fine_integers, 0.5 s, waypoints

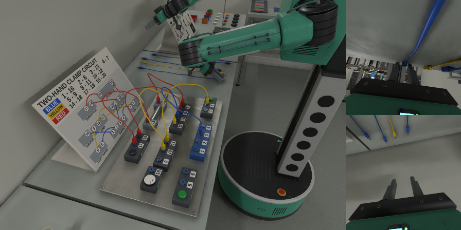R 778 -69 241, 81 1 -59, -1 100 0, 39. L 363 -22 17, -81 0 -59, 0 -100 0, 23. Base. Camera 283 1099 684, 23 -73 -65, -96 -29 -1
77763,-6901,24108,-86,21973,40,3887,36335,-2181,1737,27977,-51,-14264,2292,0,0,0

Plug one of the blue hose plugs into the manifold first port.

77851,-6799,24014,-104,21974,87,3887,36346,-2171,1689,28027,110,-14191,0,-1,-1,0
